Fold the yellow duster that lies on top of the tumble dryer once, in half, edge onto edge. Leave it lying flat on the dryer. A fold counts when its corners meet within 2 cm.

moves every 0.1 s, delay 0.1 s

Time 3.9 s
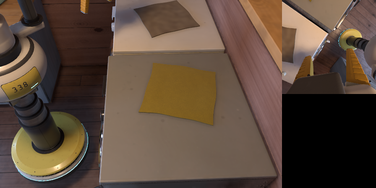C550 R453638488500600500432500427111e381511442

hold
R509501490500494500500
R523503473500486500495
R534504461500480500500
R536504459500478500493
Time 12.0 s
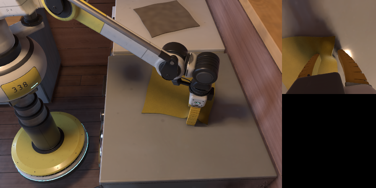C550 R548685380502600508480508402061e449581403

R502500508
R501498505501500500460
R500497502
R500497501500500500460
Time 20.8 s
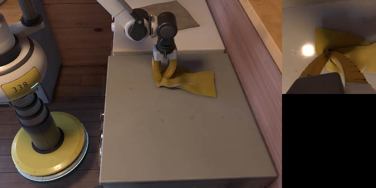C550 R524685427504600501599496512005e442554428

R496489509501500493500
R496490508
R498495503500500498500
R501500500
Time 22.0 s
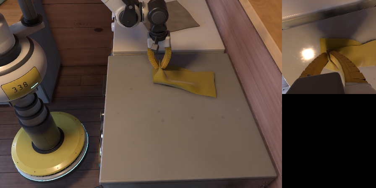C550 R520677437510599499599489496005e435544432

R496516509500506500500
R498516505500504500500
R499513503
R500508501
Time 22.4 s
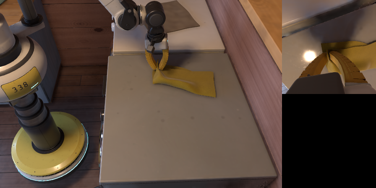C550 R519683440511599498599489488005e437547435

R500504500
hold
R500501500
hold
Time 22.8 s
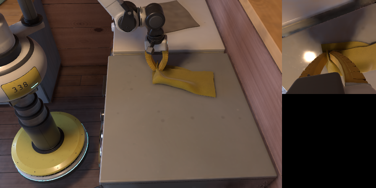C550 R519685440511599498599489488005e438549435

R500501500500500500525
hold
hold
hold
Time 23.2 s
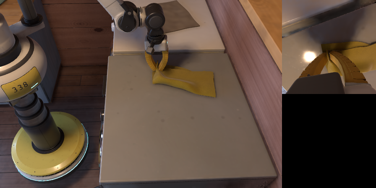C550 R519685440511599498599489488005e438549435

hold
hold
R501500500500500500514
R501497500
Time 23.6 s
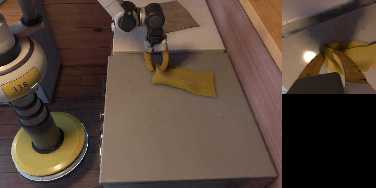C550 R519685440511599498599489488035e438548435

R500491500500500501510
R500483500
R501476498500501500507
R507472488501506501500
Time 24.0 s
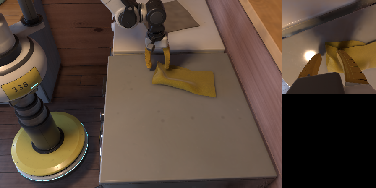C550 R519679440510599498599490488060e436546435

R513471478501512503507
R519476469502516505500
R522481466502516505500
R523488464501516504500
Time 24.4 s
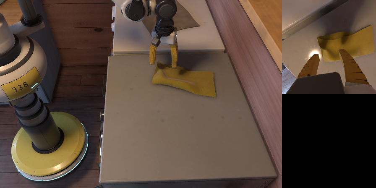C550 R524668431505600499596495471070e434543431

R522494465501515504500
R514498477500510502500
hold
hold
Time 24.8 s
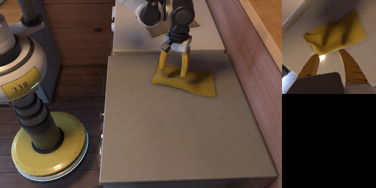C550 R532666419500600500589501455070e438548425

hold
R503520504500493500500
R505537506500487500500
R504534503500490500500
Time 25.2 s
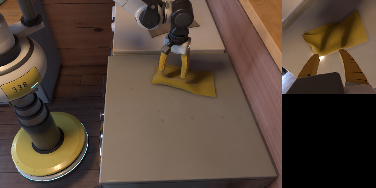C550 R532671420500600500592500461070e439550425

R500518496
R498509493
R499508496
R501508501
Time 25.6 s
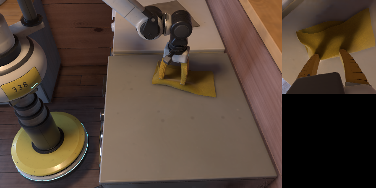C550 R533679419500600500594500466070e443556424

R501508505
R501508509
R502508511
R502506508
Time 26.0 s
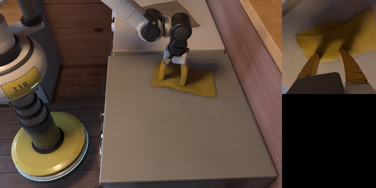C550 R533683421500600500594500466070e444559425

R501504505
hold
R501500501
R501488501
